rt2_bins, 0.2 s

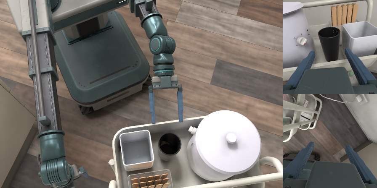R 717 -323 655, 0 0 -100, 0 -100 0, 80. L 700 36 811, 87 -36 -35, -38 -92 0, 76. Camera 919 -165 1707, -34 17 -92, 44 90 0

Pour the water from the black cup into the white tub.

0 128 128 128 128 128 128 0 123 130 129 128 127 128 1
